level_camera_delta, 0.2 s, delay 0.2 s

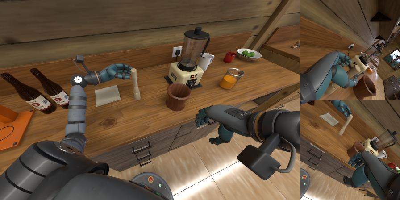R 179 307 131, 0 100 0, -34 0 94, 44, tips 15 18 124, 21 76 125, 4 76 125, -12 77 122, -27 79 109. L -109 299 438, 98 17 -5, -6 0 -100, 56, tips 15 -11 124, 21 -82 125, 4 -83 125, -12 -83 122, -27 -85 109. Camera 493, 0 76 65, 100 0 0

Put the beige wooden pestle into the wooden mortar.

R500500500500500500501t500500500m500500500r500500500l500500500 L526505498500500500501t500500500i500500500m500501500r500501500l500499500
